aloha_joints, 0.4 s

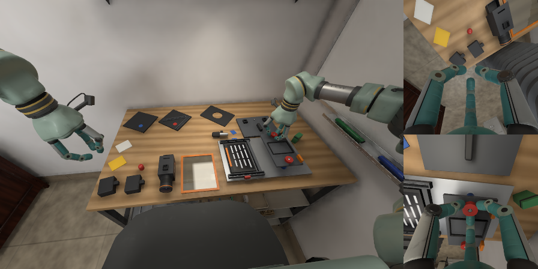R joints 98 53 -110 83 -111 92 -65, 539 -388 857, 0 0 -100, -41 -91 0, 23, tips 0 -21 146, 15 11 146, -17 9 146. L joints 108 64 -93 119 -106 109 -70, 402 284 998, 0 -18 -98, 0 -98 18, 20, tips 0 18 147, 16 -9 147, -15 -9 147. Torso joints 304. Base. Head -6 46. Camera 105 -8 1341, 69 -7 -72, -10 -100 0
[1.892, 1.125, -1.623, 2.070, -1.849, 1.899, -1.215, 0.14, 0.000, 0.018, 0.147, 0.016, -0.009, 0.147, -0.015, -0.009, 0.147, 1.709, 0.926, -1.912, 1.446, -1.938, 1.609, -1.135, 0.16, 0.000, -0.021, 0.146, 0.015, 0.011, 0.146, -0.017, 0.009, 0.146, 0.304, 0.000, 0.000, 0.000, -0.100, 0.799]

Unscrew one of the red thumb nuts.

[1.898, 1.124, -1.622, 2.066, -1.846, 1.905, -1.219, 0.14, 0.000, 0.018, 0.147, 0.015, -0.009, 0.147, -0.016, -0.009, 0.147, 1.768, 0.909, -2.007, 1.445, -1.868, 1.549, -2.186, 0.06, 0.000, -0.012, 0.142, 0.004, 0.001, 0.140, -0.005, 0.003, 0.141, 0.302, 0.000, 0.000, 0.000, -0.100, 0.796]
